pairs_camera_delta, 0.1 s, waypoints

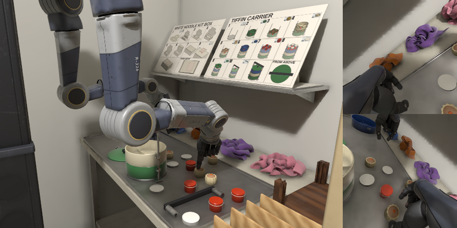R 104 170 910, -17 95 28, 28 -22 93, 34, tips 15 13 124, 15 81 125, 6 44 74, -10 40 66, -21 39 59. L 6 74 1147, 0 97 23, -83 13 -54, 14, tips 15 -27 125, 15 -68 125, 6 -43 74, -10 -40 66, -21 -39 59. Base. Camera 1240, 0 -97 -23

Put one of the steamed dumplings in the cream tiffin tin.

R: position x=+0 y=+8 z=+2 rotation rx=+0.0 ry=+0.0 rz=+0.0 grip=+1 thumb thumb_x=+0 thumb_y=+1 thumb_z=+0 index index_x=+0 index_y=-1 index_z=+0 middle middle_x=+0 middle_y=+0 middle_z=+0 ring ring_x=+0 ring_y=+0 ring_z=-1 little little_x=+0 little_y=+0 little_z=+0 | L: position x=-1 y=-1 z=+1 grip=+1 thumb thumb_x=+0 thumb_y=+0 thumb_z=-1 index index_x=+0 index_y=+1 index_z=+0 middle middle_x=+0 middle_y=+0 middle_z=+0 ring ring_x=+0 ring_y=-1 ring_z=+0 little little_x=-1 little_y=+0 little_z=+0 | base forward=+0 left=+0 turn_left=+0.0
